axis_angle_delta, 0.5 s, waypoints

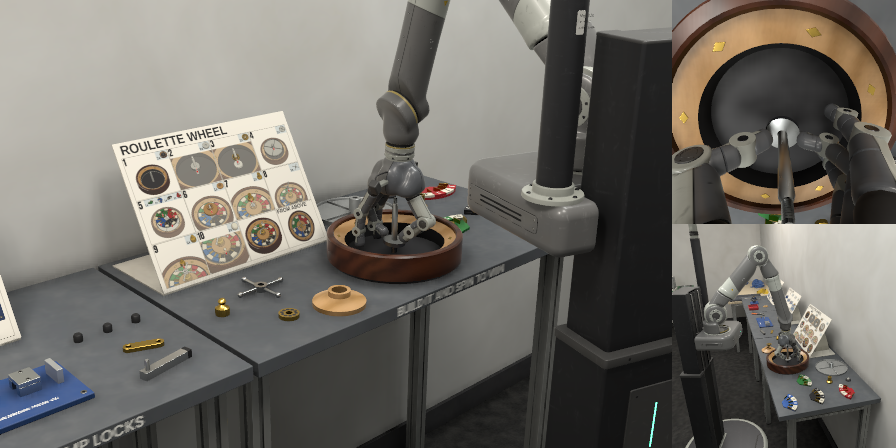R 449 145 45, 4 2 -100, 87 49 5, 28, tips 0 -26 157, 30 63 185, 0 26 160, -30 59 184. Base. Camera -1041 952 701, 85 -39 -35, -41 -91 0

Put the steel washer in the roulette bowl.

position: -0.2 -0.1 -0.3; rotation: 0.64 -0.69 -0.34 0.2; gripper: 4.3; thumb: 0.0 -0.6 0.6; index: 0.0 -0.4 -0.1; middle: 0.0 1.1 0.4; ring: 0.0 -0.3 -0.1
base: 0.0 0.0 0.0
